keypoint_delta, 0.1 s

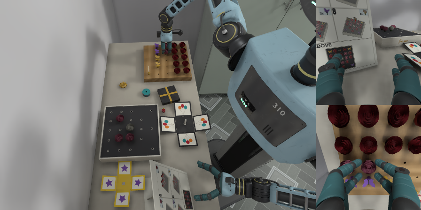R 43 810 898, 0 100 0, 5 0 -100, 27, tips 19 -22 131, 19 22 131, -19 22 131, -19 -22 131. L 162 826 154, -95 26 19, 20 0 98, 112, tips 19 66 131, 19 -66 131, -19 -66 131, -19 66 131. Base. Camera 1642, 0 85 53, 100 1 0

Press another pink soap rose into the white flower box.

R501507501499499506499500497t500500500i500500500m500500500 L500500500500500500500500500t500500500i500500500m500500500 B500500500
